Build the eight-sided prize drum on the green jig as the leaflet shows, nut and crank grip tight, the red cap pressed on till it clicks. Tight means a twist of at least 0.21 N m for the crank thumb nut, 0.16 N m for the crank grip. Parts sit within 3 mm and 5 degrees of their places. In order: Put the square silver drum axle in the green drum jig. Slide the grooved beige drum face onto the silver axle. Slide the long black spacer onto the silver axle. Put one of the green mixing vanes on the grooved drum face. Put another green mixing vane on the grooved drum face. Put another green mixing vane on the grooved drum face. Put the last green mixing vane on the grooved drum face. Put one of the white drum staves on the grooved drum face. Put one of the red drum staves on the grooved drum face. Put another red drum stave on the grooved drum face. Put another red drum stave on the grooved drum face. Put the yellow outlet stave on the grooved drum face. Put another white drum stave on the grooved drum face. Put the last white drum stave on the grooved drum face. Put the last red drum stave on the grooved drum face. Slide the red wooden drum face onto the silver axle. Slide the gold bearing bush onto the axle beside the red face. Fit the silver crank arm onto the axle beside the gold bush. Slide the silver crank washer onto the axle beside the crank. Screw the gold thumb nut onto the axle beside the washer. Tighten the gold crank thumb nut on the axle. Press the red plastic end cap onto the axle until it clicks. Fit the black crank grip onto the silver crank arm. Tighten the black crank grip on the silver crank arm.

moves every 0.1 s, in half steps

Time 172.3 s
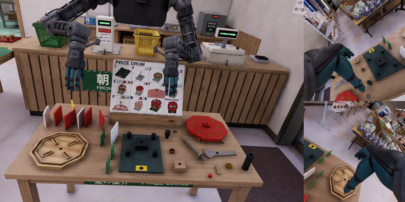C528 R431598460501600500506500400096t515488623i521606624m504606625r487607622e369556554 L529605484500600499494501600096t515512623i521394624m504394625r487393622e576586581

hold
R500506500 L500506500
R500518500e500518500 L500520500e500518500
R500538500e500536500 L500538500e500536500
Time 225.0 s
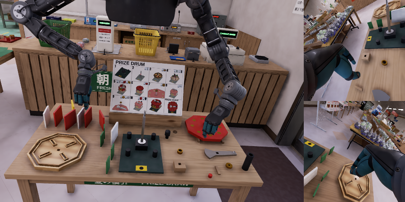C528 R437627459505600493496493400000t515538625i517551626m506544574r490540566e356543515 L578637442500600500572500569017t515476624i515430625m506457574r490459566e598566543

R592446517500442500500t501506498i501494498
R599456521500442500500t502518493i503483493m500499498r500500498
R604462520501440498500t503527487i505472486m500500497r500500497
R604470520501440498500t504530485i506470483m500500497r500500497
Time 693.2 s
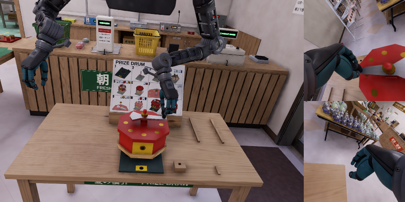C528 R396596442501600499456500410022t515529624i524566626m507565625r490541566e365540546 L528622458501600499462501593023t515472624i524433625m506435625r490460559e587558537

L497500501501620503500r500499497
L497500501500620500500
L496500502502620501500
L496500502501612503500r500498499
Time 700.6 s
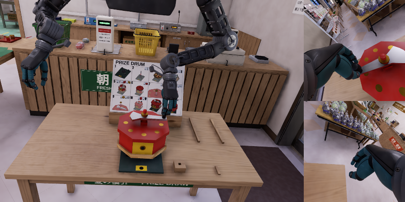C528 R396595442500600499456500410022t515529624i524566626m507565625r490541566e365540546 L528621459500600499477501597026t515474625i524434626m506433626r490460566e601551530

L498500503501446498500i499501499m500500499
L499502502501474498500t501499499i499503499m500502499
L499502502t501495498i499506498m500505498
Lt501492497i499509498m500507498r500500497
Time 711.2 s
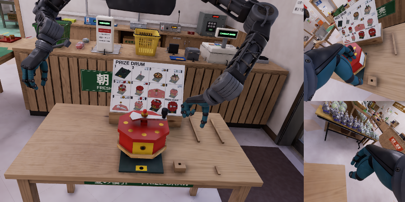C528 R396596442501600499456500410022t515529624i524566626m507565625r490541566e365540546 L556613427500600500566500425070t515496625i524411626m506410625r490460566e607517469

L558528432498438499500e504508509
L556536436500438500500e496516507
L550550443500440500500
L544562449498442499500
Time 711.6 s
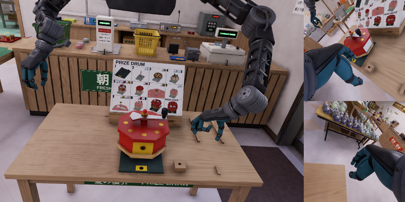C528 R396595442500600499456500410022t515529624i524566626m507565625r490541566e365540546 L567621415500600501592500460070t515496625i524411626m506410625r490460566e606520470

L532578465498454499500
L518586478498466499500
L506572490
L501550498498494499500
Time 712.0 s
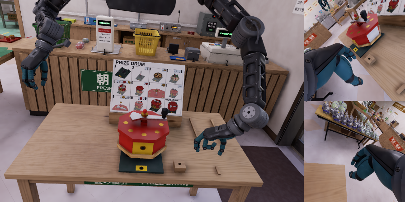C528 R396595442500600499456500410022t515529624i524566626m507565625r490541566e365540546 L571636410500600500598500479070t515496625i524411626m506410625r490460566e599530469

L500524500
hold
hold
hold
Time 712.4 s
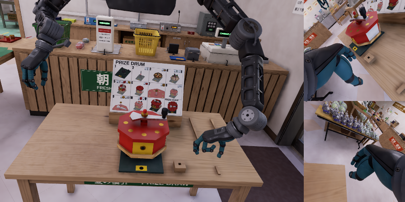C528 R396595442500600499456500410022t515529624i524566626m507565625r490541566e365540546 L571638411500600500598500480070t515496625i524411626m506410625r490460566e597532469

hold
hold
hold
hold
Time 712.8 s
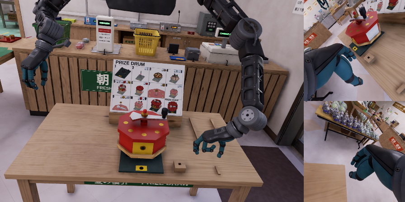C528 R396595442501600499456500410022t515529624i524566626m507565625r490541566e365540546 L571638411501600500598499479070t515496625i524411626m506410625r490460566e597532469

hold
hold
hold
hold
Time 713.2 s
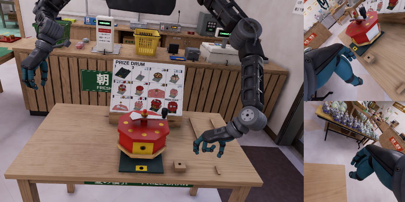C528 R396595442500600499456500410022t515529624i524566626m507565625r490541566e365540546 L571638411501600500598499479070t515496625i524411626m506410625r490460566e597532469

done
